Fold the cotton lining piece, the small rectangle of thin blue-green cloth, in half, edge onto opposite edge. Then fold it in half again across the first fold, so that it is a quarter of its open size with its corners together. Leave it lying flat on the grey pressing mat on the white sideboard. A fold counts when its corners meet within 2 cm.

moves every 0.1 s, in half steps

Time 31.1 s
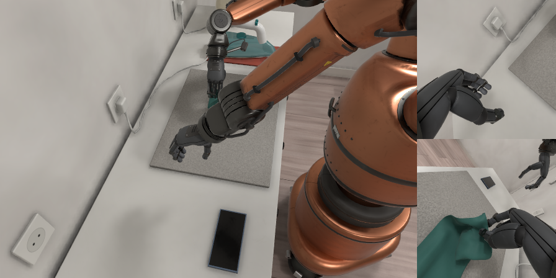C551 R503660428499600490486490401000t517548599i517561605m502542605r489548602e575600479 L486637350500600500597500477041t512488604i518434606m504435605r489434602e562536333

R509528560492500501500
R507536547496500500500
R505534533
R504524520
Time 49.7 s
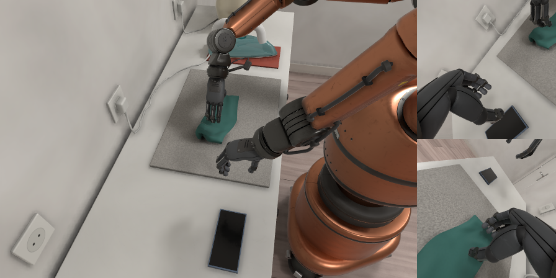C551 R503665409501600501477501403041t513513605i518566605m503566605r489566602e567593465 L512640342500600500597500477041t512488604i518434606m504435605r489434602e575530318

R470514421
R477520438
R486516458
R496508480
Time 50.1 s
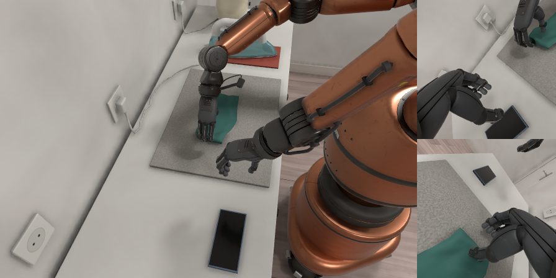C551 R497668394501600503478503403041t513513605i518566605m503566605r489566602e563597449 L512640341500600500597500477041t512488604i518434606m504435605r489434602e575530318

hold
hold
hold
hold
Rt500504499i500496500m500497500r500496500
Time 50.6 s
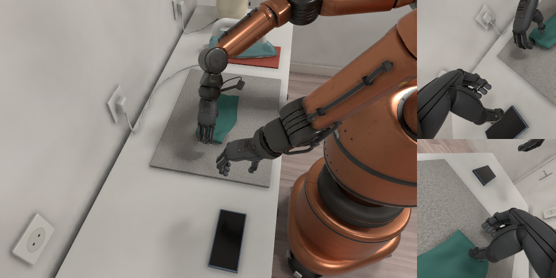C551 R496669392501600502478503403041t513513605i518566605m503566605r489566602e563598449 L512640341500600500597500477041t512488604i518434606m504435605r489434602e575530318

R501508502t500506499i500495500m500495500r500495500
R502518504t500505500i500495500r500495500
R502524504t500501500i500499500m500500501
R502524504t501510498i500494499m500498499
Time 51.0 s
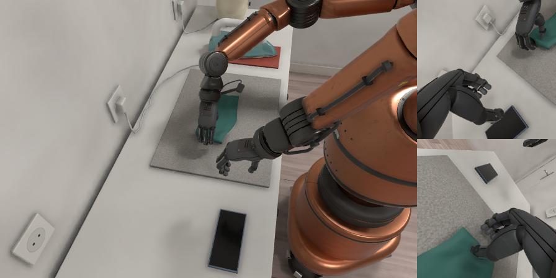C551 R497673393501600502478503403031t513518604i518561605m503562605r489560602e563600449 L512640342500600500597500477041t512488604i518434606m504435605r489434602e575530318

R501522502t500503500i500498500m500499500
R500518500t501512498i500493499m500495499
R500512500t499496501i500501501m500499501
R500506500
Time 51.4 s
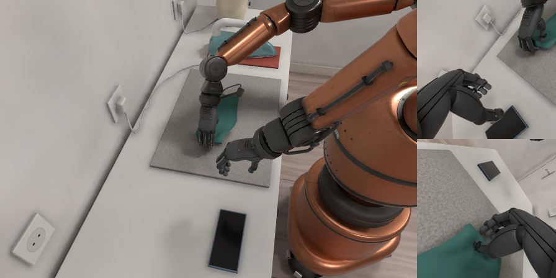C551 R496676393501600502478502403022t513524604i518557605m503559605r489560602e563603447 L512640342500600500597500477041t512488604i518434606m504435605r489434602e575530318

R500504500m500501500
hold
R500502500
R500502500
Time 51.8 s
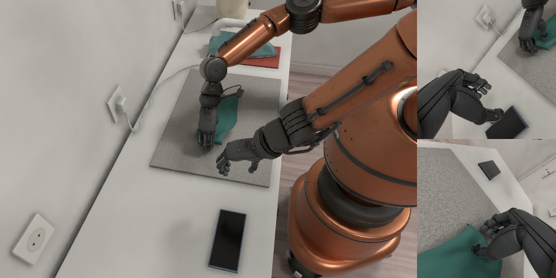C551 R496677393501600502478503403028t512519605i518559606m503560605r489560602e563603447 L512640342500600500597500477041t512488604i518434606m504435605r489434602e575530318

hold
hold
R502502504t500504500i500494499m500497500r500496500
R502504505t500506500i500493499m500496500r500495500
R502504505i500494500m500496500r500495500
